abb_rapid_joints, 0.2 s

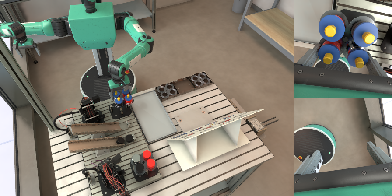R joints 107 98 -73 134 -67 116 -139, 295 -449 922, -1 -1 -100, 0 -100 1, 110. L joints 99 16 -77 51 -93 107 -130, 758 151 932, -1 0 -100, 25 -97 0, 102. Torso joints 413. Base. Camera 1591 197 1926, -62 8 -78, 14 99 -1
T_ROB_R: MoveAbsJ [107.3,98.3,-73.2,134.2,-66.7,116.1,-139.1], vmax, fine, tool0;
T_ROB_R: g_MoveTo 110.0;
T_ROB_L: MoveAbsJ [98.7,16.1,-77.4,51.1,-92.8,107.0,-130.1], vmax, fine, tool0;
T_ROB_L: g_MoveTo 101.8;
Set_torso [412.5];
Set_base [0.0,0.0,0.0];

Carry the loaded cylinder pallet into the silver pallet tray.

T_ROB_R: MoveAbsJ [107.3,98.3,-73.2,134.3,-66.8,116.0,-139.2], vmax, fine, tool0;
T_ROB_L: MoveAbsJ [99.6,20.6,-79.6,55.5,-90.3,106.4,-129.8], vmax, fine, tool0;
T_ROB_L: g_MoveTo 85.0;
Set_base [0.0,-0.2,0.0];
